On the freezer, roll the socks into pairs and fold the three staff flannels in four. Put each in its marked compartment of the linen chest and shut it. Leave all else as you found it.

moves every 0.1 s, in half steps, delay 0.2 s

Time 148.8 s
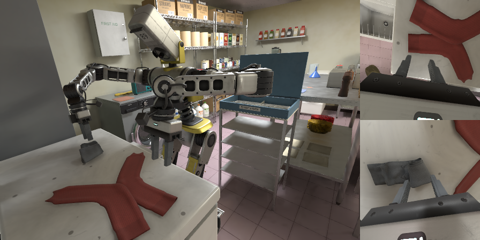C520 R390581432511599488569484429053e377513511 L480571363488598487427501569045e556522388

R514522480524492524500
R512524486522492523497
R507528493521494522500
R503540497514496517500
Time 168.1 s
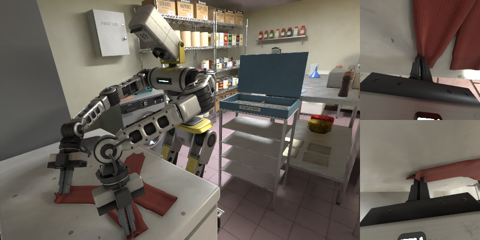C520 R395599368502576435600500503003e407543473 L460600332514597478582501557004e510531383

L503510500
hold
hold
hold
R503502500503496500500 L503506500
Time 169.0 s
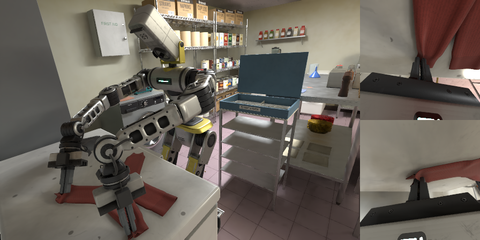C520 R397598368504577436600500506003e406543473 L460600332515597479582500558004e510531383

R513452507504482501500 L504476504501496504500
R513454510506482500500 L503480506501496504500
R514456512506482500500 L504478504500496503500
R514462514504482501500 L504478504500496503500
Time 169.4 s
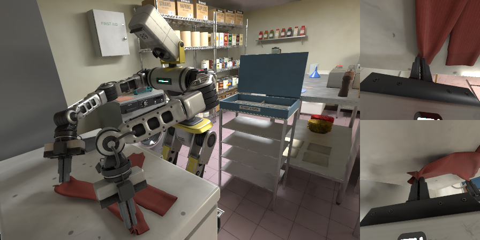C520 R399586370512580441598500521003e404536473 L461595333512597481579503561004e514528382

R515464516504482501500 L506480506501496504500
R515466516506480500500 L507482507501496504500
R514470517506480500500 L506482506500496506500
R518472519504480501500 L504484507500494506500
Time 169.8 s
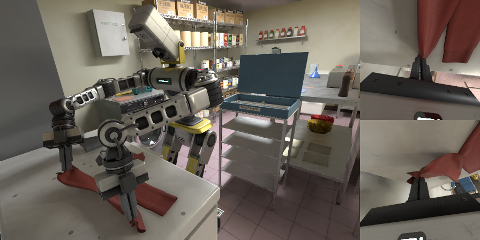C520 R402579372518582445595500532003e403533474 L462591334510598481578504563004e517527382

R519474523503478503500 L507484510501494507500
R524474524504478501500 L508484511500496508500
R526476524504478501500 L511486511500494508500
R529476527503476503500 L514488512500494508500
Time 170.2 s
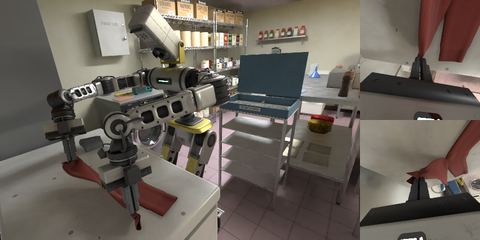C520 R406572377527584452587500549003e400529475 L464586336505598481575509566004e524525381

R529478530503476503500 L514488514500496508500
R531482534504478501500 L515488516500496508500e535490502
R536484537504478501500 L517488517501494507500
R538486539504476501500 L517490517501494507500
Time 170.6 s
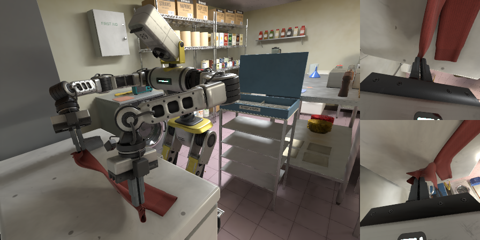C520 R412568383532585458579501561003e398527477 L467584338500598481572513568004e530524382

R538488539504478501500 L517492517500496508500
R526492530503484503500 L513494513500496506500
R518494519501490501500 L508496509500498503500
hold
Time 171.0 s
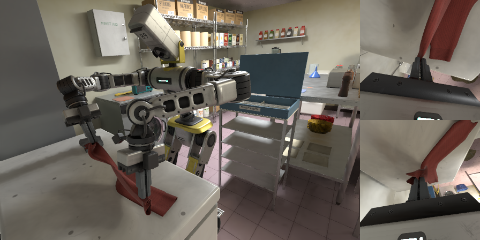C520 R420565391537587466568500573003e394525481 L470582342495598481568517571004e538523382

R503500503501498499500
L500500500
hold
hold
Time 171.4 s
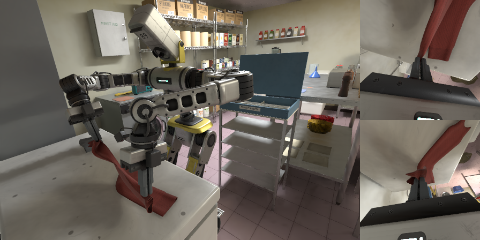C520 R421564393537587468566500576003e393525482 L471582343494598481568518571004e540523383

hold
hold
hold
hold
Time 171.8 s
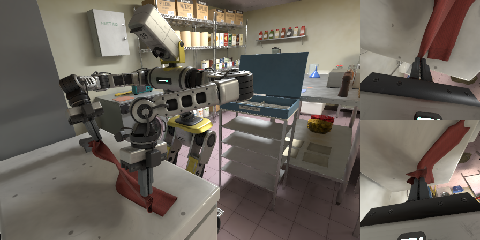C520 R421564393538587468565500576003e393525482 L471582343494598481568518571004e540523383

hold
hold
hold
R500500500497496503500 L500500500497498503500
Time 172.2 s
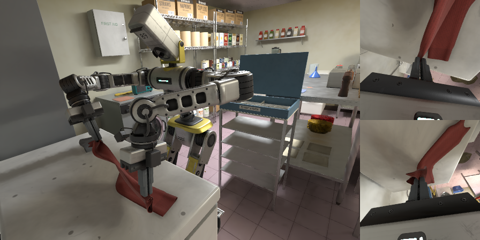C520 R421564393538587468565500576003e393525482 L471582343494598481568518571004e540523383

R499500499494492506500 L500500500493498507500
R497500500490486507500 L501498501490498513500
R499500501486480511500 L501498501486498517500
R499500501484478512500 L501498501483498520500
R499498501483476511500 L500498500483498520500
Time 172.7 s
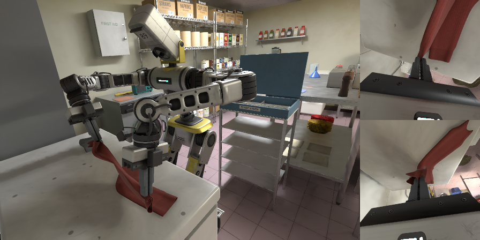C520 R421564392537587467561505579003e393525482 L471581343490597477566524571004e543523383

R499500501483476511500 L500498500483496520500
R500500500483476514500 L501498501483496520500
R500500500483476514500 L501498501483498520500
R499498499483476511500 L501496501481498518500
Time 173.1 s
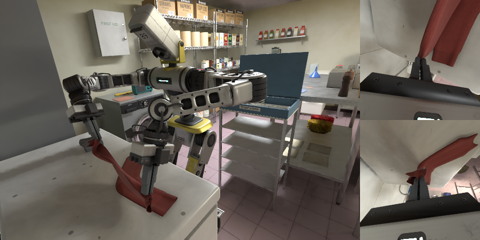C520 R421564393535585462545520587003e391526485 L471581343477590464560542568004e552525386

R500500500483476511500 L501498501481498518500
R500500500484478512500 L501498501484498518500
R500500500489484508500 L500498500488498514500
R500500500493490504500 L500498500493500510500
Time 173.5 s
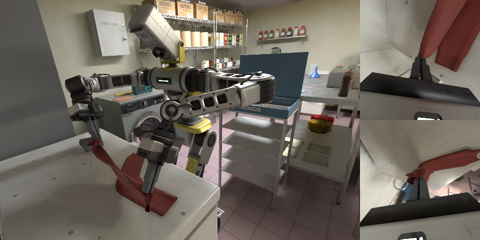C520 R421564393534583457524537590003e389527487 L471580343464579451550561561004e561528390

L500500500496500504500
R501498499499498501500
hold
R500500500 L500500500
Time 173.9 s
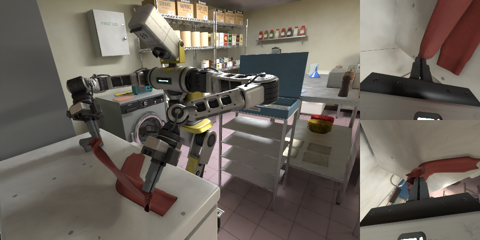C520 R421564393534582455517542589003e388528488 L471580343460574446546567558004e563528391

hold
hold
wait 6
R493500493500498500500 L494500494
R486498486499496501500 L487500487499498501500
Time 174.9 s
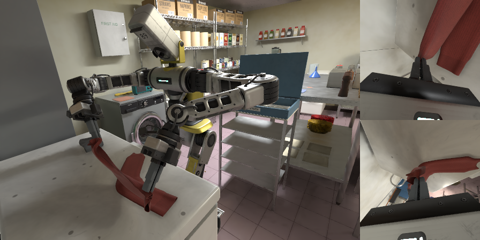C520 R421564393534582455516542589003e388528488 L471580343460574447546567558004e562528391

R483498480497492500500 L481500480497496503500
R481500477496490501500 L481500477499496504500
R486502483497490503500 L485502484499498504500
R496504496497490503500 L496504496497498503500
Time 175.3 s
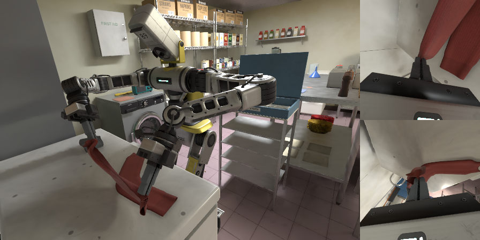C520 R418564389536582455512543589003e390528486 L468580340460573445544568558004e560528389

R508510509 L507506507
R515514519 L515510516
R521512522 L517508520
R521506522 L517504520
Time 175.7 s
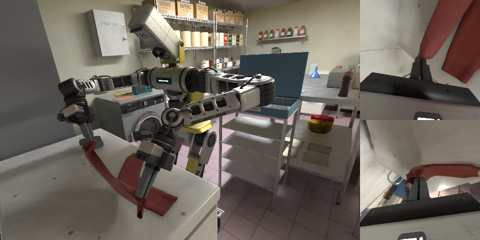C520 R418566389537582456507545589003e391529484 L468581340459572444542570558004e559529389

R521504524 L515502519
R521504524 L515502516
R524504524 L514502514
R522506523 L513502513
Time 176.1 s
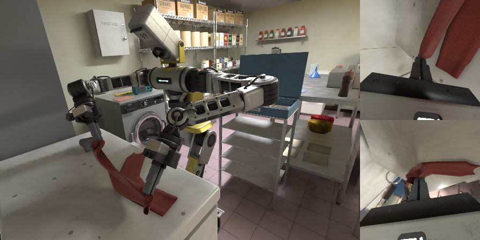C520 R423567394537582456507545589003e388530488 L472582344459572444542570558004e563529391

R521506522 L511502511
R519508520 L510504510
R519510520 L510506510
R519514520 L510508510
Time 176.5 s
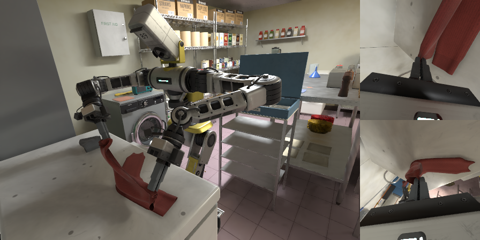C520 R427568399537582456507545589003e385531491 L474582347459572444542570558004e566529393

R519516520 L508508509
R519516520 L507508507
R519516520 L504510507
R518516519 L504510507
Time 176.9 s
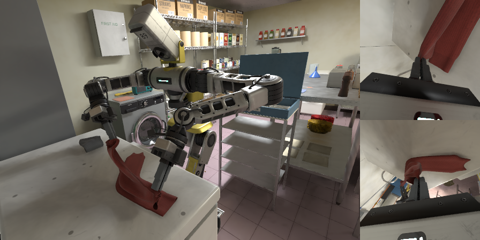C520 R432571403537582456507545589003e384532494 L476584349459572444542570558004e568530394

R514512514 L503508506
R508508509
R503504503 L500502500
L500502500
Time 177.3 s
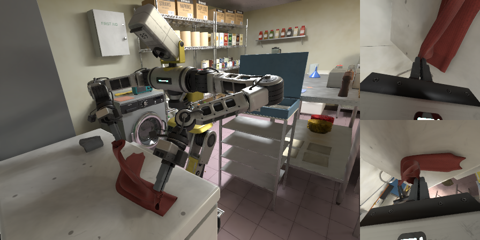C520 R435574407537582456507545589003e383533496 L477586350459572444542570558004e568530395

hold
hold
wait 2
R503502503 L501500501
R506506506 L503502503
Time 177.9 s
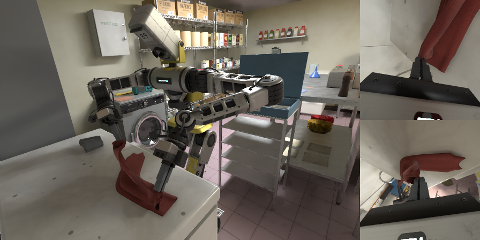C520 R435574407537582456507545589003e383533496 L477586350459572444542570558004e568530395

R507514510 L508506506
R511518514 L511510509
R514520514e497504506 L510510510
R514522514500498500500e497504506 L508512511
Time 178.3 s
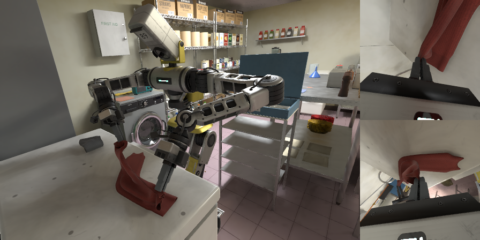C520 R436576408537582456507545589003e382534496 L478587351459572444542569558004e569530395

R514520514e497504506 L508512509
R515520513 L508512509
R515522513 L507512510
R513522513 L507510510
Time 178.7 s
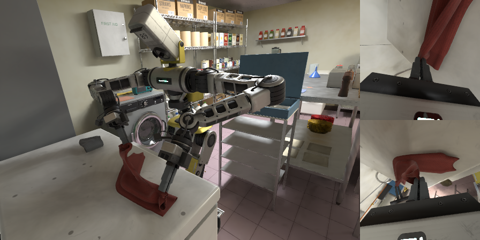C520 R440581412537582456506545589003e382535498 L480589353459572444542570558004e571530396

R510522513 L508510509
R510522513 L508512506
R510524513 L506512506
R510524513 L506510506
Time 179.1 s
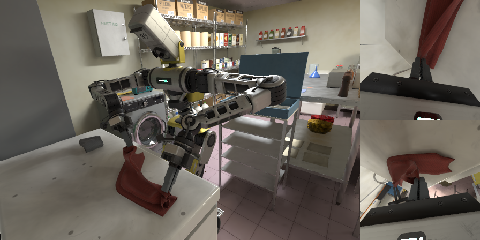C520 R442586414537582456506545589003e382537498 L482592355459572444542570558004e572531397

R508524511 L506510506
R508524511 L506510506
R508526511 L506510506
R508524511 L506510506
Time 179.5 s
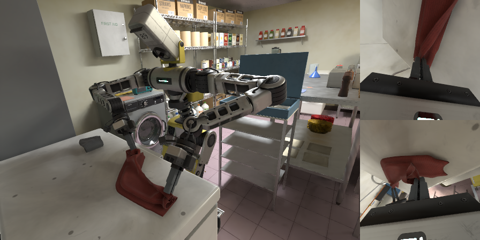C520 R444591417537582456506545589003e382540499 L483594356459572444542570558004e573531398

R506520509 L506508503
R504512504 L503504500
hold
hold
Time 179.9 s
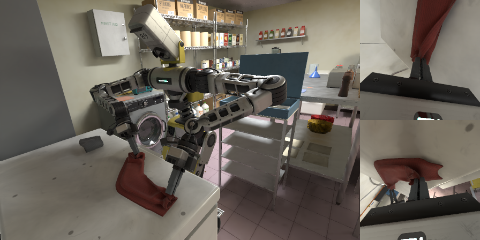C520 R446596419537582456506545589003e382543500 L484596357459572444542570558004e573531398

R500500500
hold
R500500500500500500508 L499500499500500500507
R502500493 L496498496
R502498487500500500517 L492496491500500500510
R500496486 L493494490
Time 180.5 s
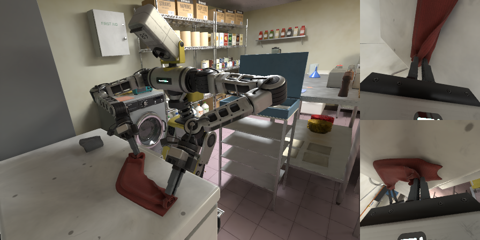C520 R446596419537582456506545589011e382543500 L484596357459572444542569558011e573531398

R497494489500500500509 L494492494500500500510
R497494494 L497490497
R497494497 L499488499
R497490500 L501488501
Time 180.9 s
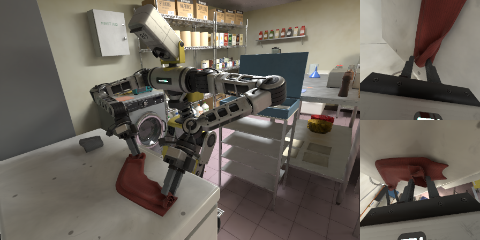C520 R446595416538582456506545589031e383543498 L483595355459572444542569558031e572531397

R494486503 L503486506
R493480507 L507482510
R491476508 L511478511
R489472511 L514476514
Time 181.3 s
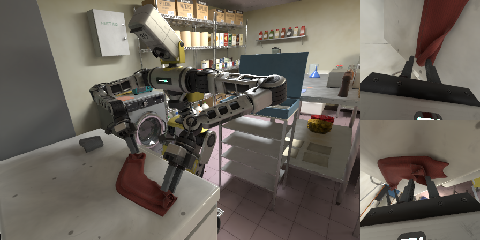C520 R445593417538582456506545589031e382542499 L483592356459572444542569558031e573531398

R487470513 L512474519
R486468517 L517472523
R486468520 L519472523
R491480514 L511482514
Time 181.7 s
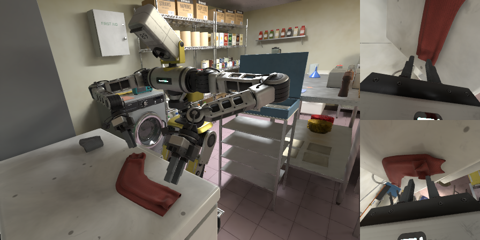C520 R443586419538582456506545589031e380539501 L486586360459572444542570558031e577530401

hold
hold
hold
R500500500
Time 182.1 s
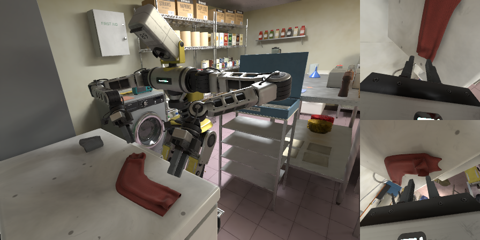C520 R441583421538582456506545589031e379536505 L488583362459572444542569558031e580529405

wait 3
R493494507 L500496500503498500500
R483486517501500501505 L499492501506498500505
R466472531504500504500 L497484503509498497500
R453462540506502506500 L494478503511496497504
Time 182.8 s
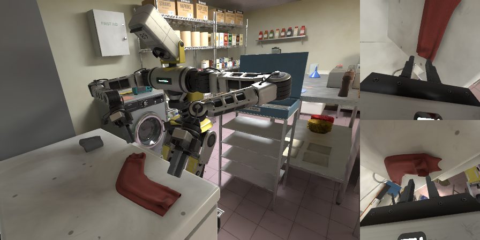C520 R440583422538582456506545589031e378536505 L488583362460572444542569559031e580529404

R448460544506502506500 L490476504514494497500
R450462546507500507500e484466549 L490478507514494497500
R448464547508500506500 L489480511513494496500
R447466549508502506503 L487482515513494496504
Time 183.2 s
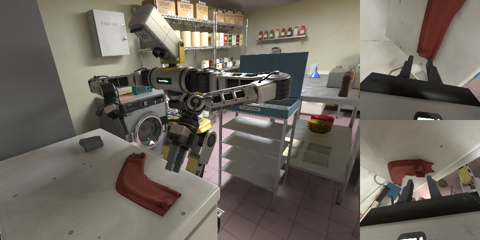C520 R430574431534585459505542591036e374529517 L486578363463578450541562567035e577529402

R447468549506502506500 L486486517513494496500
R445470547507502507505 L484490518514494497504
R444476549508502509500 L481494521516492496500
R445480550508500511506 L478498524517490495503
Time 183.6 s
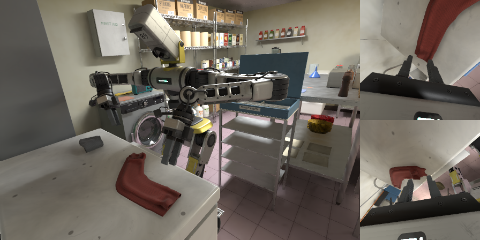C520 R420568441530588462505538592036e373526526 L484575366467583456540555573039e574528399

R443482553511500517500 L471502533518486493500
R441484557514500523500 L463504545518482493503
R440486561515500524500e505476543 L452506557520482492500e427474459
R441488563514502523503 L447508568520482492503
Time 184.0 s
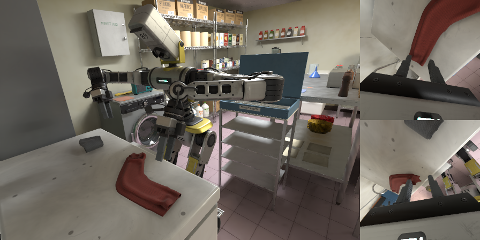C520 R408563452521592468502532595042e372523537 L479574372473589464536544583044e566528393

R447488560514502523500 L444506574520480492500
R454490556512500524500 L445510575521480490500
R462494547512500521500 L447510568520482492500
R470496541510500516500 L449510563516482493500
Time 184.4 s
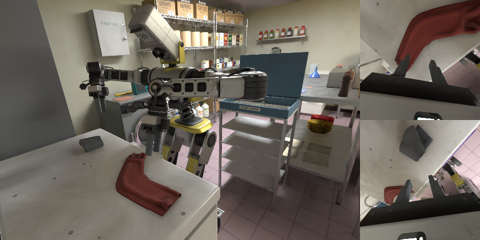C520 R396560465505597478498522597045e374519546 L468576386483595475525529592050e548523385

R474498534 L454514559514482495500
R477500528 L457520559511484495505e427500496
R481502524 L459526559509484494500e424500502
R485502522 L459532559509484494497
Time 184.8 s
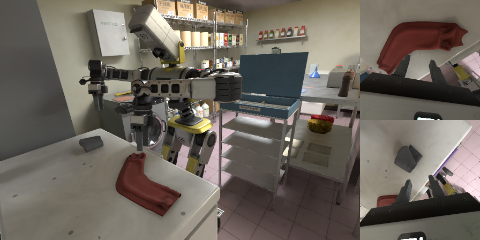C520 R389559474493598484495516599045e375519552 L457578400492599485513516598050e529523382

R490502518 L462540559510486496500
R491500514 L464542557510486496500
R496500510 L472534543507488496500
L483520525506494497500
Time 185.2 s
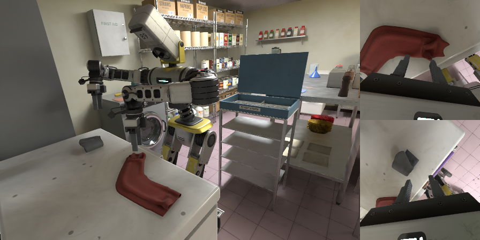C520 R385559479493598484496516599045e376520558 L449585413497600491502509600052e513525383

L491510511503498500500
hold
hold
hold
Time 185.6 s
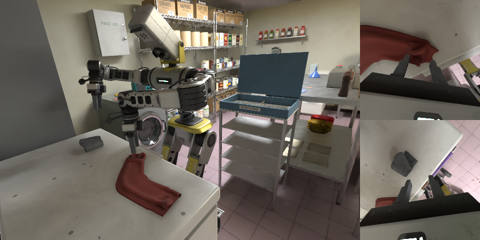C520 R385559480493598484496516599045e377521559 L444590419500600495496505600052e505528384

L503504500
L503510500500500500503
L503518503499500499500
L503524503497500500493
L503528503
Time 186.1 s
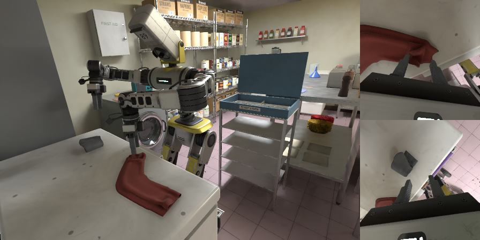C520 R385559480493598484496516599045e377521559 L445591419500600495496505600055e506529384

L504526501497500500500
L503520500
L500512500
hold
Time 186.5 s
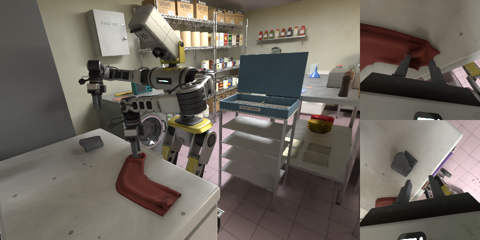C520 R385559480493598484496516599045e377521559 L445597420500600493496507600048e505532384

hold
hold
L500502500
L500504500
L500506500
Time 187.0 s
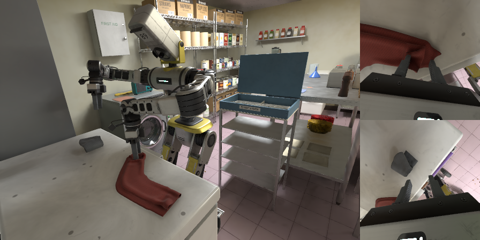C520 R385559480493598484496516599045e377521559 L445599420500600493496507600048e505532385

L500506500
L500506500
L501506501
L501506501
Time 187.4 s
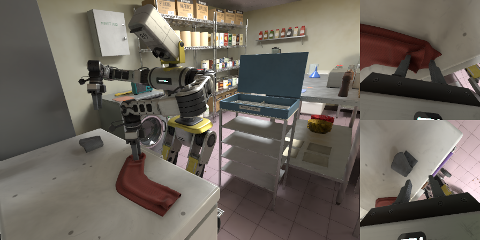C520 R385559480493598484496516599045e377521559 L445600420500600493496507600048e505533385

L500506500
L500506500
hold
hold
L501506499500500500494
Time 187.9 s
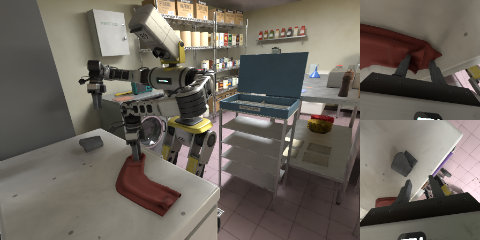C520 R385559480493598484496516599045e377521559 L445600420500600493496507600048e505533385

L501506496
L500504494500500500494
L502506493
L502506493500500500494
L500504492
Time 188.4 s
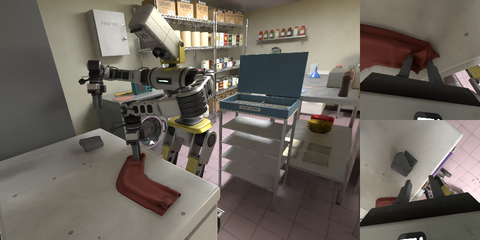C520 R385559480493598484496516599045e377521559 L445600420500600493497507600037e505533384

L500506494501500499495
L502506493
L502506493500500500494
L500506492
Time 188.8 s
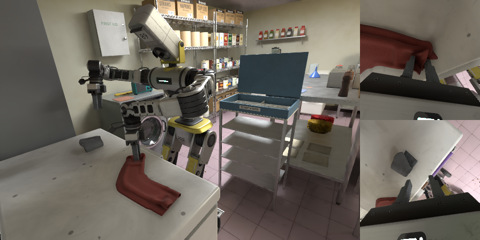C520 R385559480493598484496516599045e377521559 L445600418500600493497507600027e506533384

L500506494500500500490
L502506493501500499490
L502506493
L500506492
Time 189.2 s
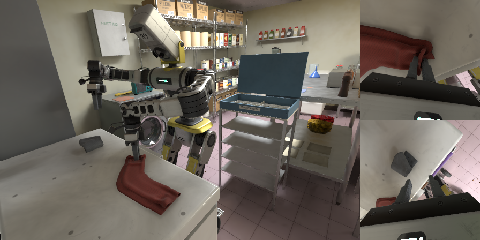C520 R385559480493598484496516599045e377521559 L445600417500600493497507600012e506533384

L500506492500498500495
L502506493
L500506494
L501506496
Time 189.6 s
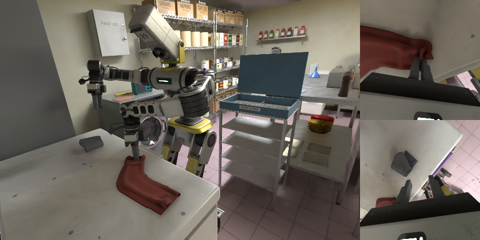C520 R385559480493598484496516599045e377521559 L445600416500600493497507600006e507533384

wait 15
L501508499
hold
L501506499
hold
hold
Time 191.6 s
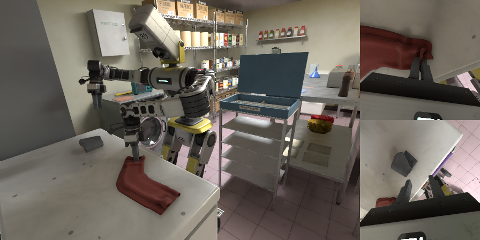C520 R385559480493598484496516599045e377521559 L445600415500600493496507600006e507533384

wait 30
L500498497504500499500
L500496494510500499500
L502488490518500502490
L500478489527500502500
L502476487530500499500
